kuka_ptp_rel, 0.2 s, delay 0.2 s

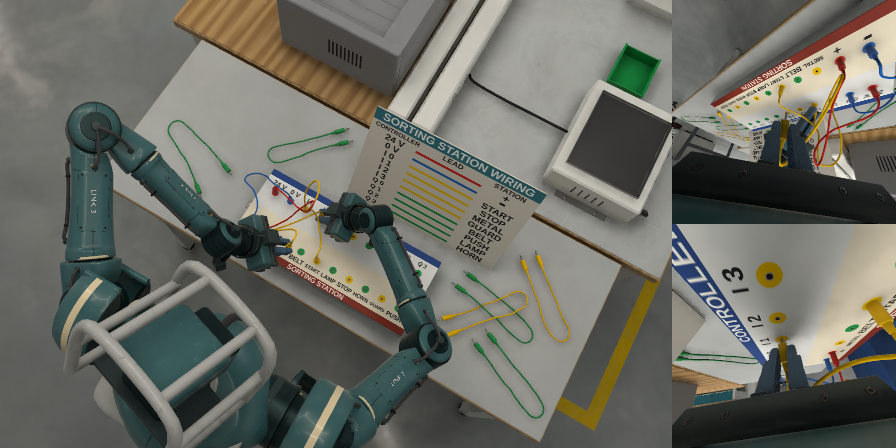R joints 54 22 -72 76 89 -58 -56, 487 22 78, -4 64 -77, -100 -8 -1, 11. L joints 114 30 -128 138 46 -45 81, 350 38 209, 38 -39 -84, 72 69 0, 11. Torso joints 470. Base. Camera 109 -214 1511, 25 13 -96, 49 -87 1

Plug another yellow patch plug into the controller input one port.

R: PTP_REL {A1 -0.36, A2 -0.06, A3 -0.01, A4 -0.36, A5 -0.03, A6 0.23, A7 -0.47}
R: GRIP(0.0)
L: GRIP(0.0)
